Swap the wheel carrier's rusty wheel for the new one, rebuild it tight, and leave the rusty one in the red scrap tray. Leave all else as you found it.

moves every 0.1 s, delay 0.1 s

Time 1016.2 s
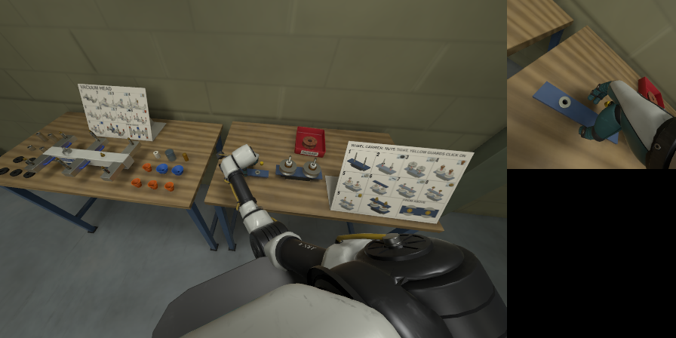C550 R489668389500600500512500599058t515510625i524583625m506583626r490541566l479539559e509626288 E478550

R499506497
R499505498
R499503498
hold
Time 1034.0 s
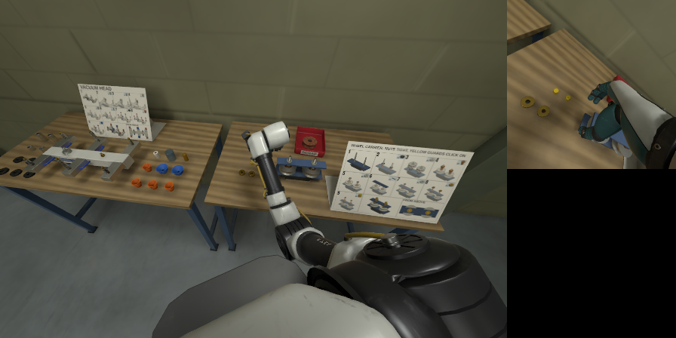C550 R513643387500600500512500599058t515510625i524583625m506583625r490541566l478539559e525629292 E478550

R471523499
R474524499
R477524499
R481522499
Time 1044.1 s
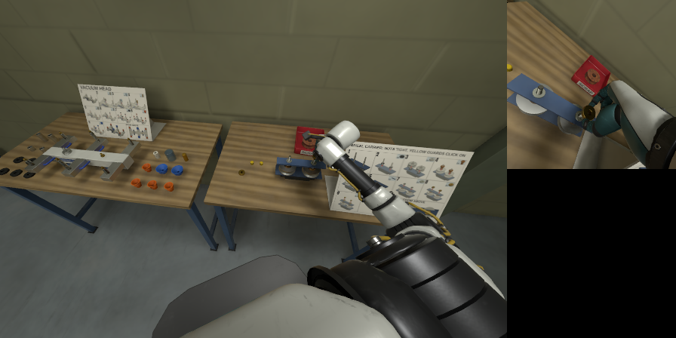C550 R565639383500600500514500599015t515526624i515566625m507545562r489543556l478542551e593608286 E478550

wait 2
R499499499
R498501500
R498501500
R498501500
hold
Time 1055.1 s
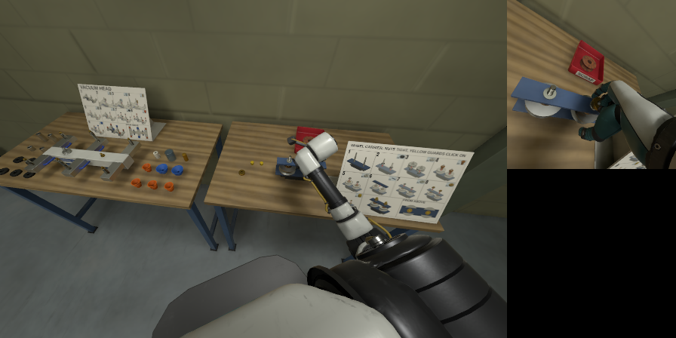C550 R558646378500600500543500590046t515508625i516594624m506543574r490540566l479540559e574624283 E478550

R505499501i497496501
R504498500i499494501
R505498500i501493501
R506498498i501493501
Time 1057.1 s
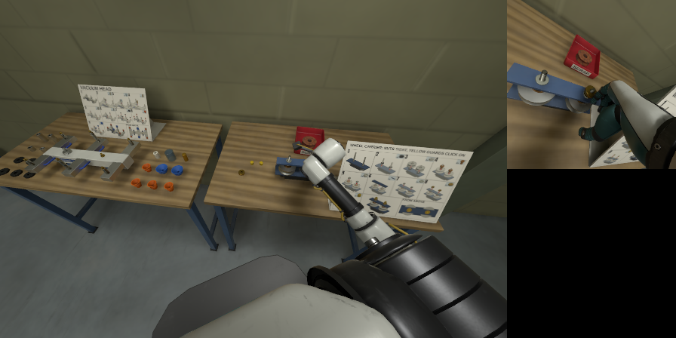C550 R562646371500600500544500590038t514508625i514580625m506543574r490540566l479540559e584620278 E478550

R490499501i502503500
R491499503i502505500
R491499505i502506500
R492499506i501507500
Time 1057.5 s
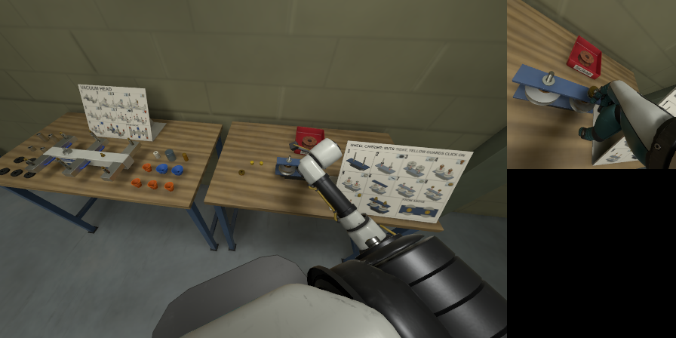C550 R559646371500600500544500590038t514508625i515579625m506543574r490540566l479540559e580623278 E478550

R493500507i501509500
R495500508i500510500
R496500509i500512500
R498500509i500513500
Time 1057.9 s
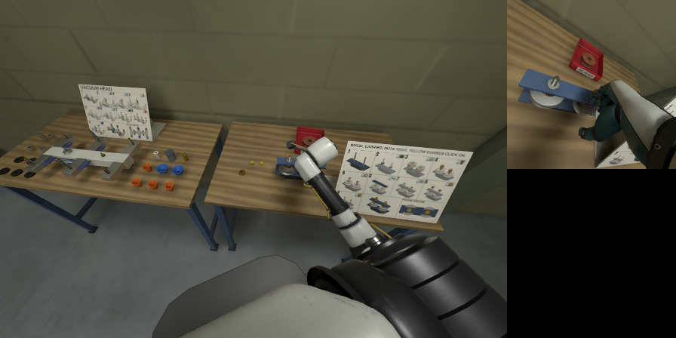C550 R557646373500600500543500590038t514508625i516579625m506543574r490540566l479540559e575625280 E478550

R500501509i499514500
R502500508i498514499
R504499508i498513499
R504499507i498510498
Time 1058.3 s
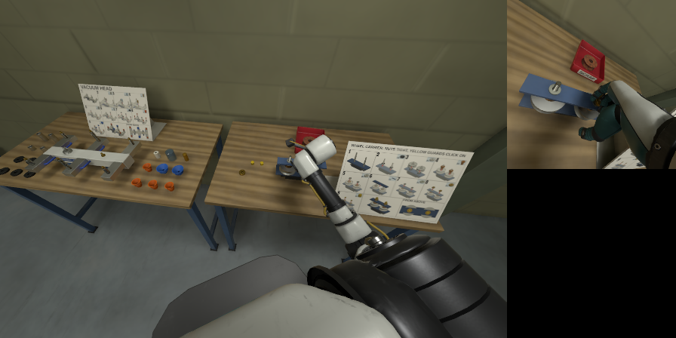C550 R557646376500600500543500590042t514508625i518586626m506543574r490540566l479540559e573626282 E478550

R505499505i497507498
R505498503i497502499
R505498502i496499500
R504498502i498496500
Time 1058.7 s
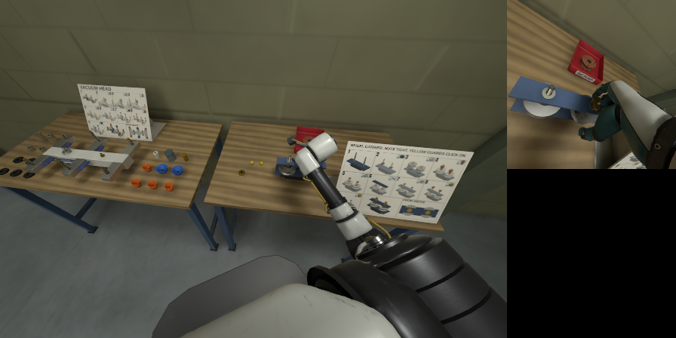C550 R559647378500600500543500590046t515508625i515595624m506543574r490540566l479540559e573625283 E478550

R505498502i499494500
R505498501i499494501
R505498498i500494501
R505499497i500494501
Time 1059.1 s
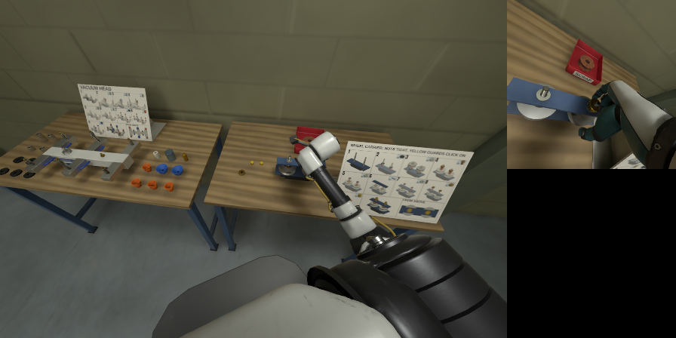C550 R561646379500600500543500590044t515508625i514590625m506543574r490540566l479540559e576623284 E478550

R504499497i500493500
Ri500493500
Ri501493500
Ri501493500
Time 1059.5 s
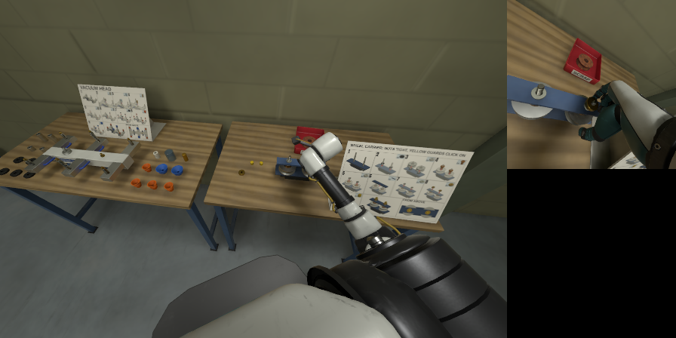C550 R562647378500600500543500590043t515508625i514588625m506543574r490540566l479540559e578622283 E478550

Ri501493500
R499498498i501492500
R501498496
R503498495
R503498493i501491500
R502498491
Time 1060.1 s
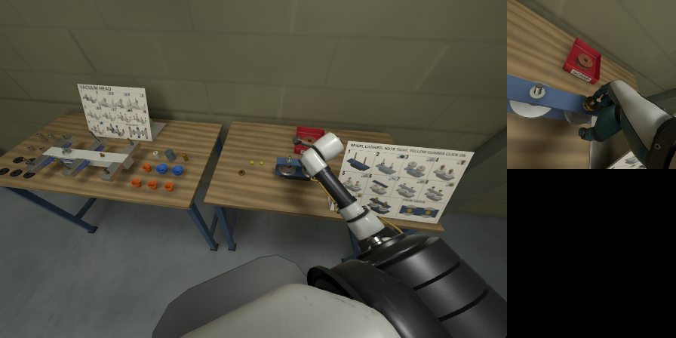C550 R563647378500600500543500590042t515508625i515587625m506543574r490540566l479540559e580621282 E478550

R501498491
R499498491i500490501
R498498491
R497498491
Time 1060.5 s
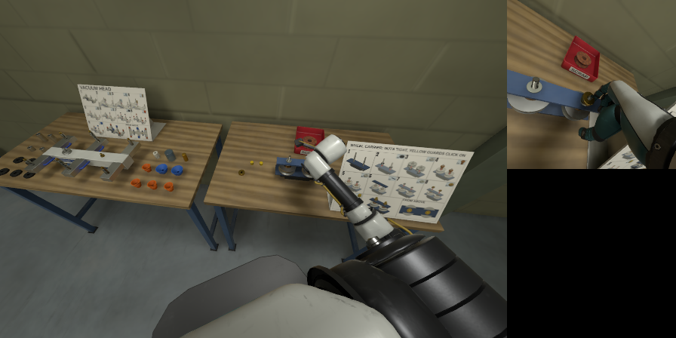C550 R564647375500600500544500590042t515508625i515587625m506543574r490540566l479540559e584619280 E478550

R495498492
R494498494i502495500
R493498495
R492499495i502498499
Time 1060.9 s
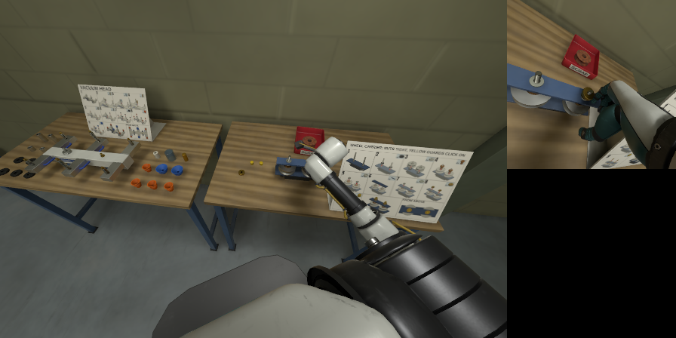C550 R564646372500600500544500590039t514508625i514580626m506543574r490540566l479540559e586618278 E478550

R491499496i502500500
R491499498i502502500
R491499500i502503500
R491499501i502504500
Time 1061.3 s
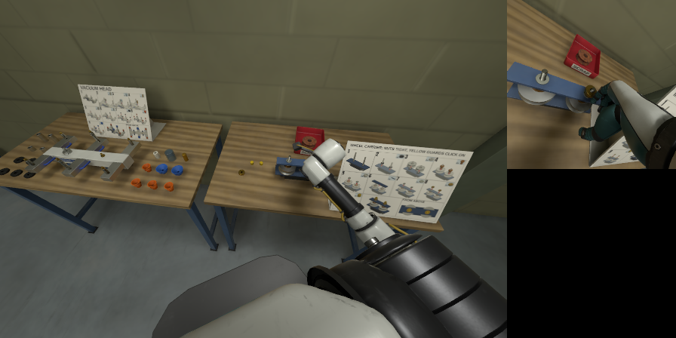C550 R562646371500600500544500590038t514508625i515580625m506543574r490540566l479540559e584620278 E478550

R491499503i501505500
R491499504i501506500
R491499505i501508500
R492499507i501509500
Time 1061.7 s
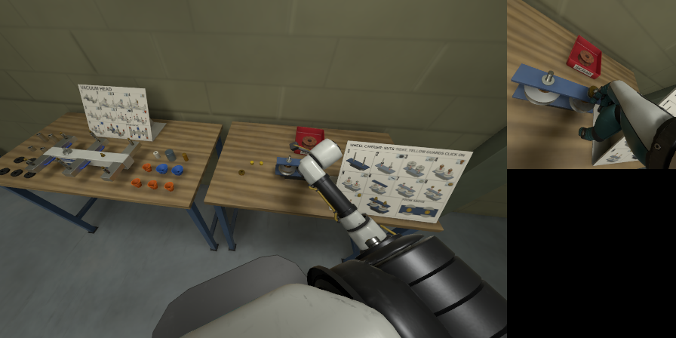C550 R560646371500600500544500590038t514508625i515579625m506543574r490540566l479540559e579623278 E478550

R494499508i501510500
R495500509i501512500
R497500509i500514500
R498500510i499515499
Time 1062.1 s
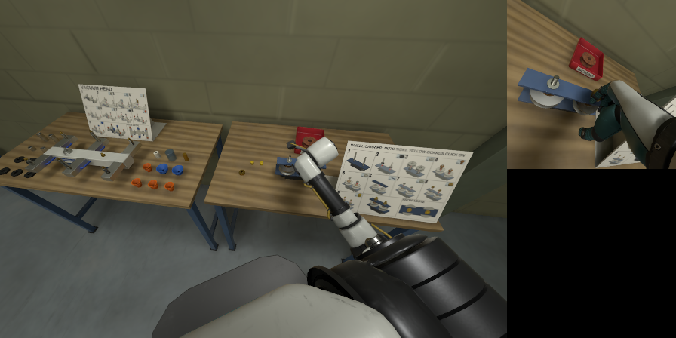C550 R557646373500600500544500590038t514508625i517579625m506543574r490540566l479540559e575625280 E478550

R501500510i498515499
R503499509i498515498
R504498507
R505498505i497507499
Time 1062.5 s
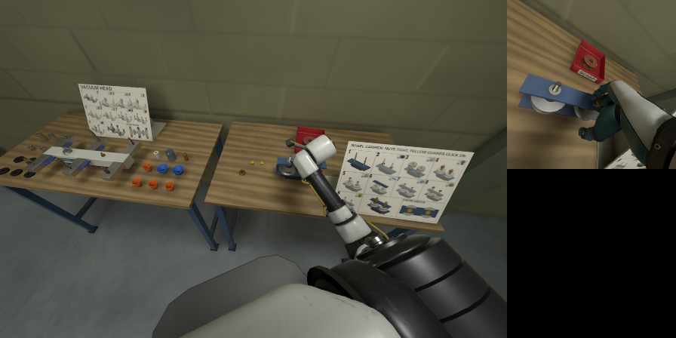C550 R557647376500600500543500590042t514508625i517586626m506543574r490540566l479540559e573626282 E478550

R504498503i497502499
R504498502i497498500
R504498502i498495500
R505498501i499494501
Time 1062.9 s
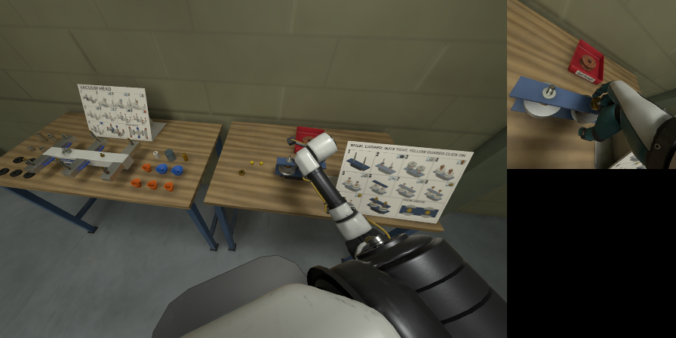C550 R558647378500600500543500590046t515508625i515595624m506543574r490540566l479540559e573625283 E478550

R505498500i499493501
R506499499i500493501
R506499497i500493500
R507498496i500493500
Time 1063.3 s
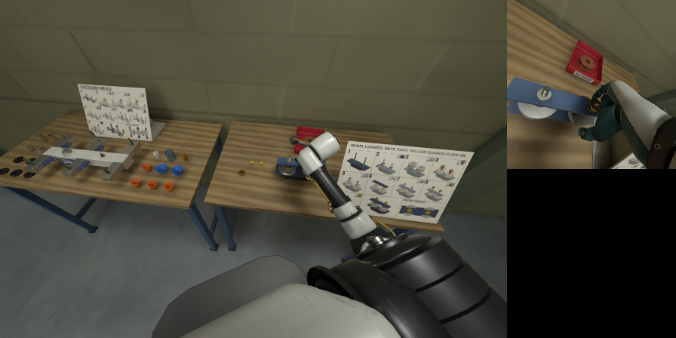C550 R561647379500600500543500590044t515508625i514590625m506543574r490540566l479540559e576623283 E478550

R505498495i499493500
R504498494i499492500
R503499492
R502499492i500492501
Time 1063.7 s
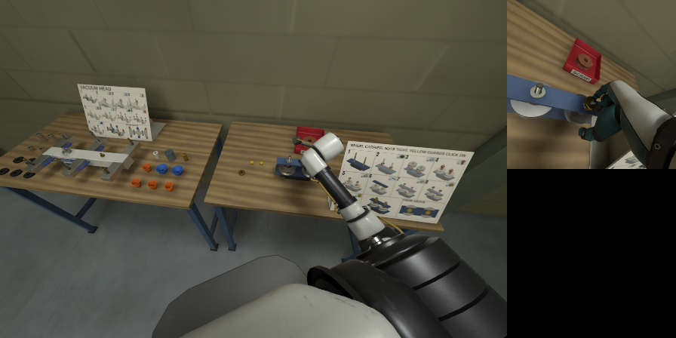C550 R563646377500600500543500590043t515508625i514588625m506543574r490540566l479540559e580621282 E478550

R501498492i501491501
R499498491
R498499491i502492500
R497499492i502492500
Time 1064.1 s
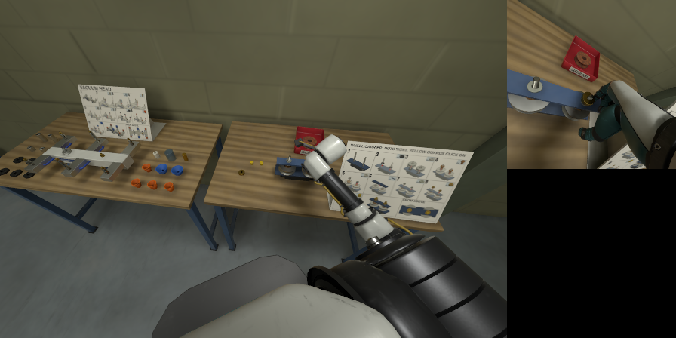C550 R564646375500600500544500590042t515508625i513586626m506543574r490540566l479540559e584619280 E478550

R495498493
R494498493i503494500
R493499494i503496500
R492499495
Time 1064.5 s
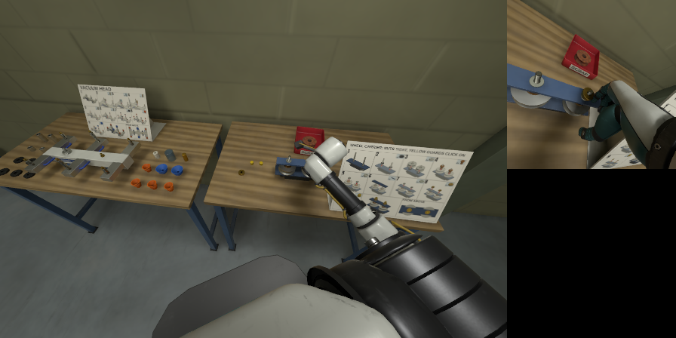C550 R564646372500600500544500590040t514508625i514582625m506543574r490540566l479540559e585618278 E478550

R491499496i502499500
R491499498i502501500
R490499499i501502500
R490499501i501504501
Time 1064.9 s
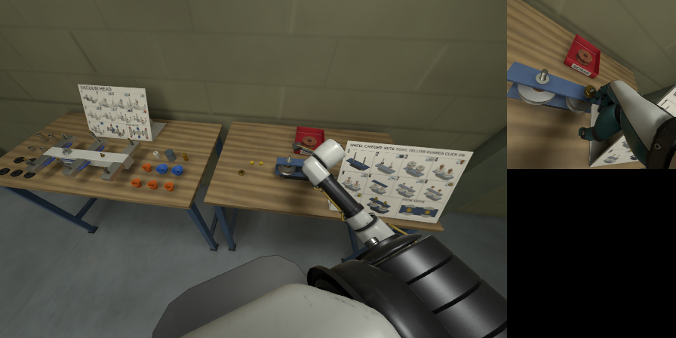C550 R562646370500600500544500590038t514508625i516580625m506543574r490540566l479540559e584620278 E478550

R490499502
R491500504i501506500
R492500505i501506500
R492500506i501508500
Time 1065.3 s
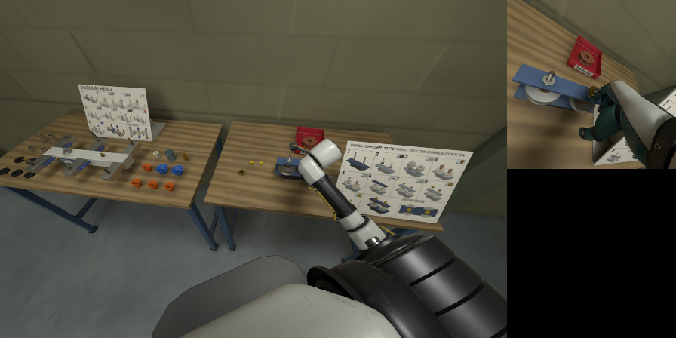C550 R559646371500600500544500590038t514508625i516580626m506543574r490540566l479540559e579624278 E478550

R494500507i501509500
R495500508i500510499
R497500508i500511499
R499500509i499512499
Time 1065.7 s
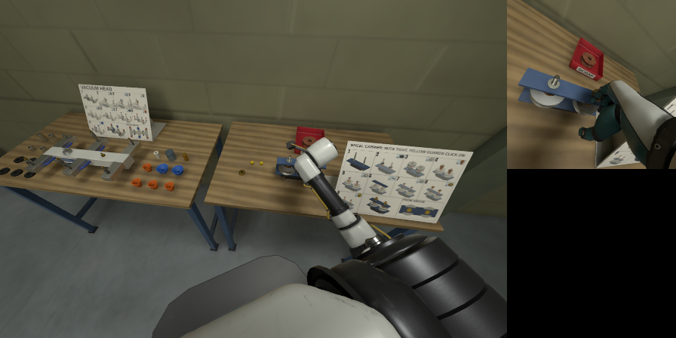C550 R557646372500600500544500590038t514508625i516580626m506543574r490540566l479540559e575626280 E478550

R501500509i499513499
R503499509i498514499
R504499508i497514499
R505498506i497512499
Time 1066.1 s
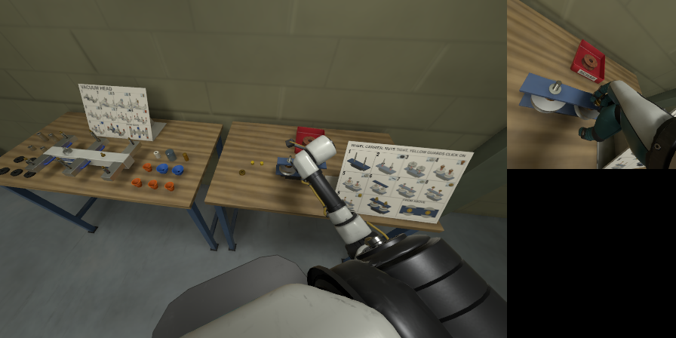C550 R557647376500600500543500590040t514508625i517584625m506543574r490540566l479540559e573626282 E478550

R506498504i496507499
R506498502i496502499
R505498501i497497500
R504498501i499495500
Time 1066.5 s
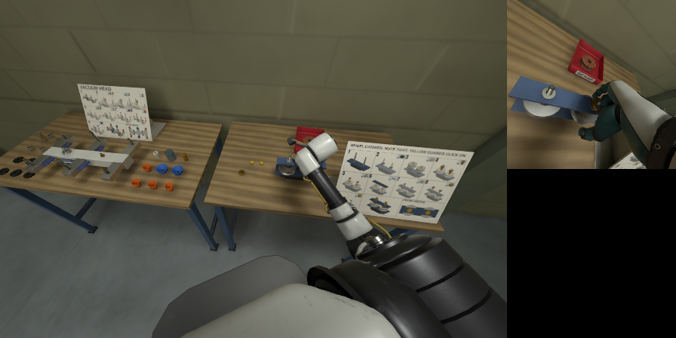C550 R559647378500600500543500590046t515508625i514595624m506543574r490540566l479540559e574624283 E478550

R505498501i500494500
R505499500i501493500
R505498498i501493501
R504498497i500493501
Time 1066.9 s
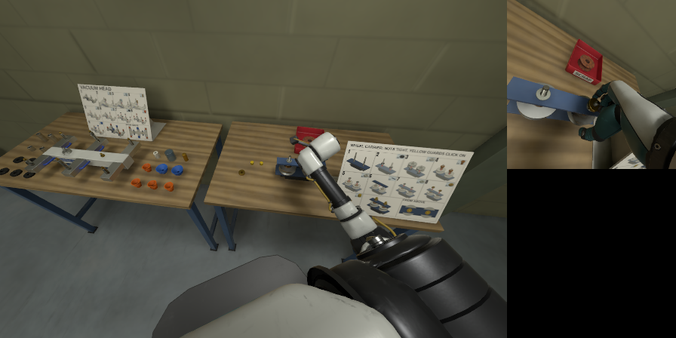C550 R561647379500600500543500590044t514508625i514591624m506543574r490540566l479540559e576623283 E478550

Ri500493501
Ri500493500
Ri500492500
hold
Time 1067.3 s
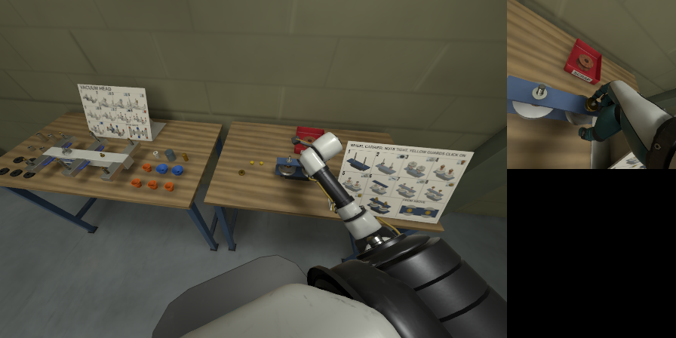C550 R562647378500600500543500590043t515508625i515589625m506543574r490540566l479540559e578622283 E478550

R499498498i500491500
R501498496
R503498495i500490501
R504498493
R503498492i500490500
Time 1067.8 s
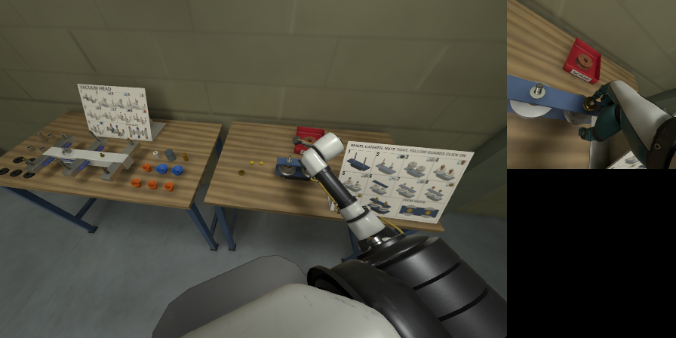C550 R563646378500600500543500590042t515508625i515587625m506543574r490540566l479540559e580621282 E478550

R501498491
R499498491i501490500
R498498491
R497498492
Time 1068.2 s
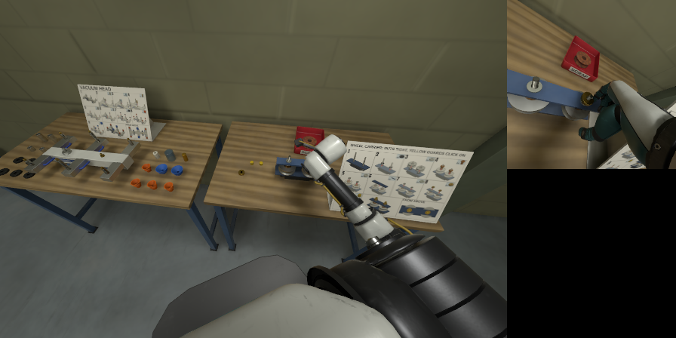C550 R564646375500600500544500590041t514508625i514585625m506543574r490540566l479540559e583619280 E478550

R495499493i502493500
R494499494
R493499494i502497500
R492499494
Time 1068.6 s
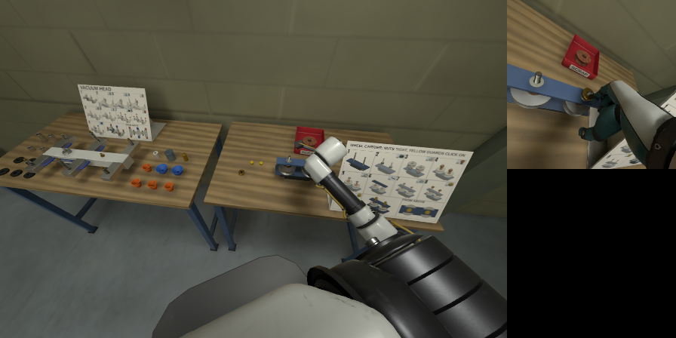C550 R564646373500600500544500590039t514508625i514580625m506543574r490540566l479540559e585619279 E478550

R492499496i502500500
R491499497i502501500
R491499499i502502500
R490499500i502503500
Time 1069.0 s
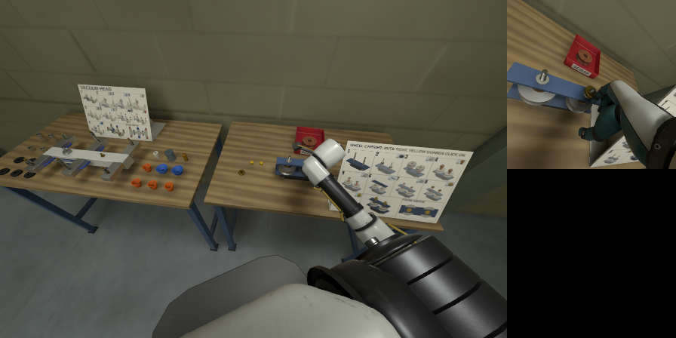C550 R562646371500600500544500590038t514508625i515580625m506543574r490540566l479540559e584620278 E478550

R490499502i502504500
R490499503i502506500
R492499505i501507500
R493499506i501508500
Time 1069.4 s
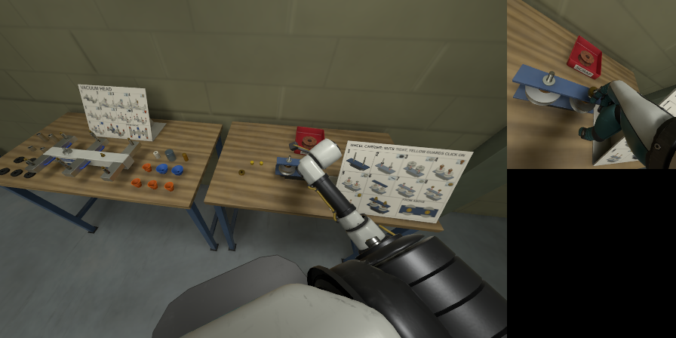C550 R559646371500600500544500590038t514508625i516580625m506543574r490540566l479540559e579623278 E478550

R494499506i500509500
R494499507i500510500
R495500508i500512500
R497500509i500512500
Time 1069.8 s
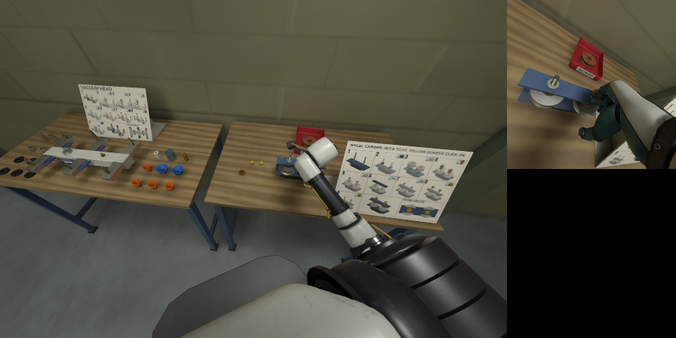C550 R557646373500600500544500590038t514508625i516580625m506543574r490540566l479540559e575625280 E478550

R499499510i499513500
R501499510i499515499
R503499509
R504499508i498518498
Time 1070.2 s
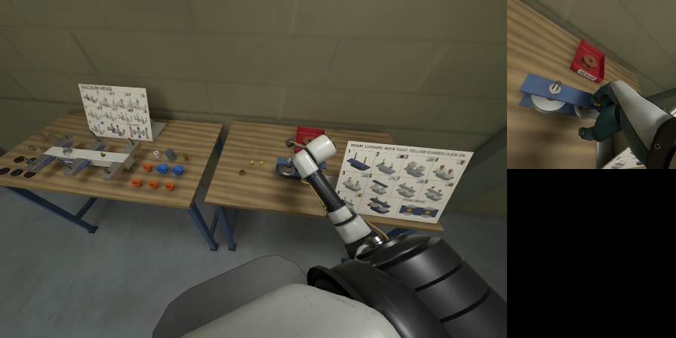C550 R557646376500600500543500590038t514508625i517579626m506543574r490540566l479540559e573626282 E478550

R506498507i497519498
R508498507i496519498
R510499506i496519497
R511499504
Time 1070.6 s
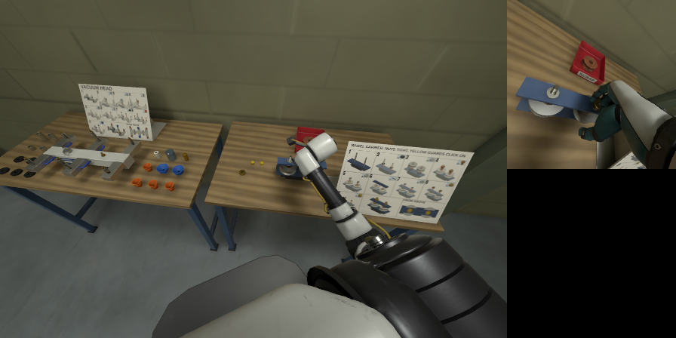C550 R558646378499600500542500591039t514508625i518582626m506543574r490540566l479540559e574625284 E478550

R512499502i495519497
R507498500i498499500
R503498498i501488502
R502498498i502486502
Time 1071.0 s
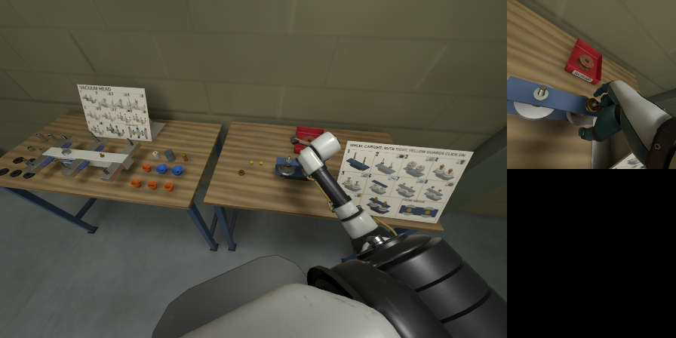C550 R561647379500600500543500590048t515508625i513600623m506543574r490540566l479540559e576623283 E478550

R501498498
Ri501494501
Ri500494501
Ri500493500
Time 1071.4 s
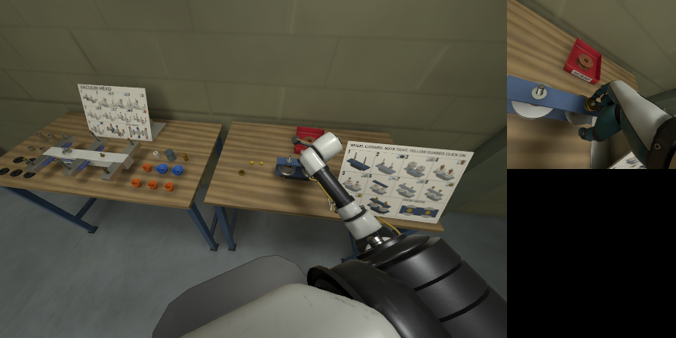C550 R562647378500600500543500590043t515508625i515590625m506543574r490540566l479540559e578622283 E478550

Ri500492500
Ri500492500
Ri500491500
R499498501500495500500
R501499504500490500500i501490500
R503498506500486500500
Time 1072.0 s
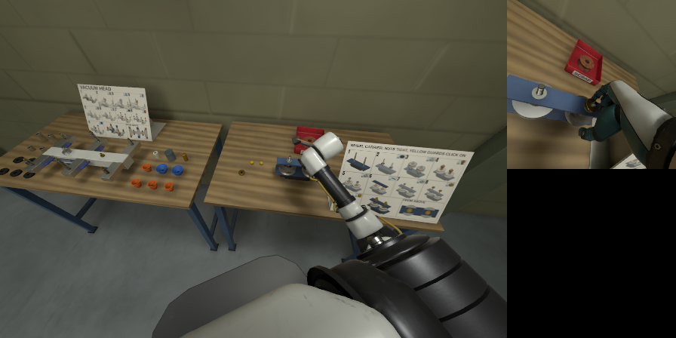C550 R563647379500600500539500592042t515508625i514586625m506543574r490540566l479540559e579621283 E478550

R503498506500485500500
R503498507500485500500
R503499508500486500500i500503500
R502498506500490500500i499506500
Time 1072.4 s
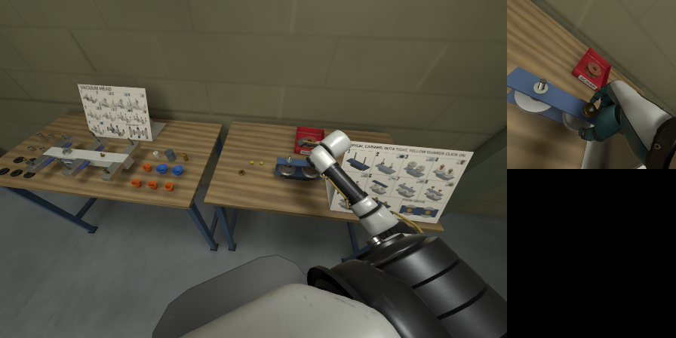C550 R564647382500600500519500598038t515508625i516579625m506543574r490540566l479540559e586616284 E478550

R500498502
hold
Ri500501500
hold
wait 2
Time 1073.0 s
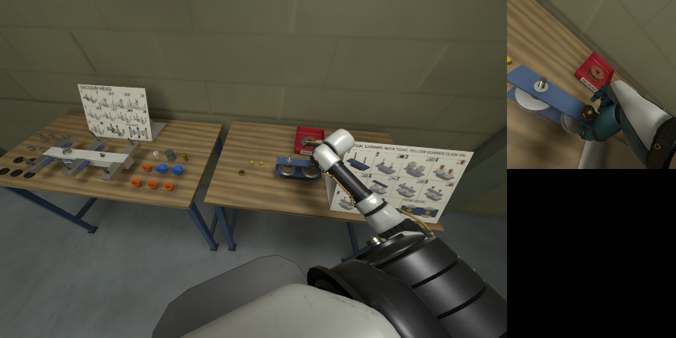C550 R565646383500600500513500599041t515508625i515585625m506543574r490540566l479540559e589613284 E478550

hold
R499499500
R498500500
hold
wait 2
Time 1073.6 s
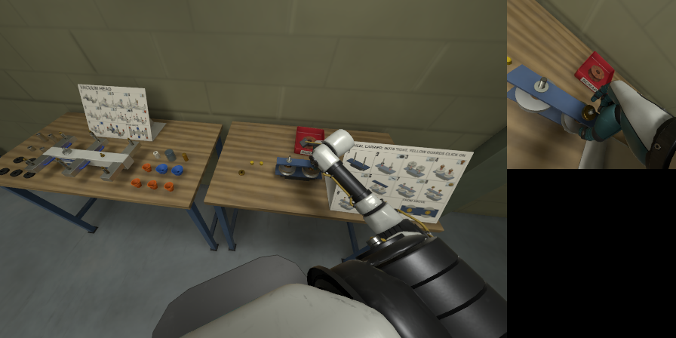C550 R564647383500600500513500599041t515508625i515585625m506543574r490540566l479540559e588614284 E478550

R499497500t500504500i500495500
R498497500
Ri500495500
Rt500503500i500495500
Rt500503500i500495500
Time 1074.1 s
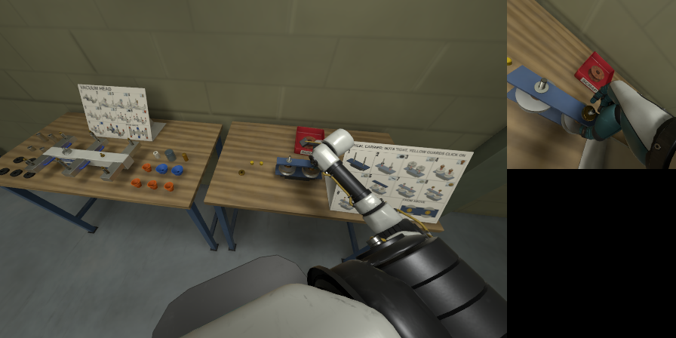C550 R564647384500600500513500599035t515512625i515579625m506543574r490540566l479540559e588614285 E478550

Rt500503500i500495500
Rt500504500i500495500
Rt501504500i500495500
Rt501504500i500495500
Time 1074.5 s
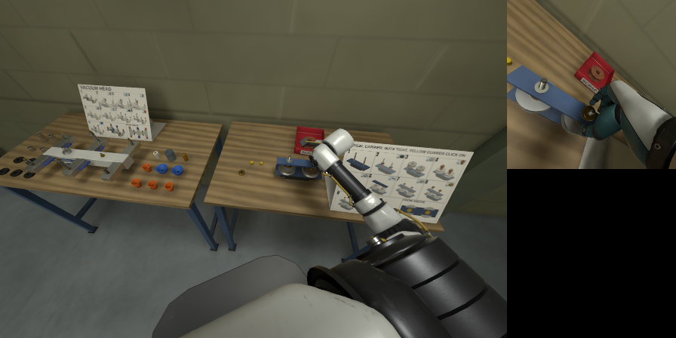C550 R564647384500600500513500599027t514516625i515573625m506543574r490540566l479540559e588614285 E478550

Rt500505500i500495500
Rt500505500i500495500
Rt500505500i500495500
Rt500505500i500495500
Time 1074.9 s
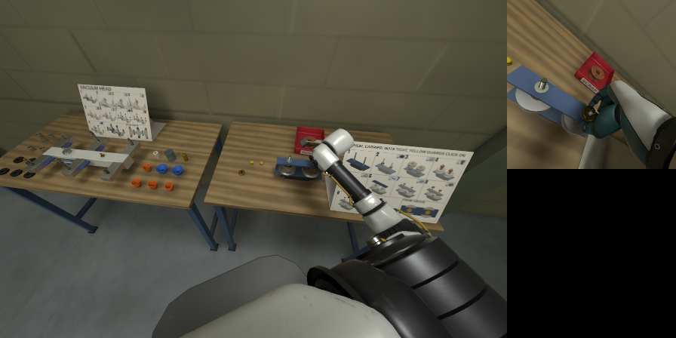C550 R564647384500600500513500599019t515521625i515568626m506543574r490540566l479540559e588614285 E478550

Rt500505500i500499500
Rt500505500
Rt500504499i501494499
Rt501513497i502484496m500500498r500500498l500500499
Rt502522493i504474491m500500497r500500497l500500497
Rt503527490i505470488m500500497
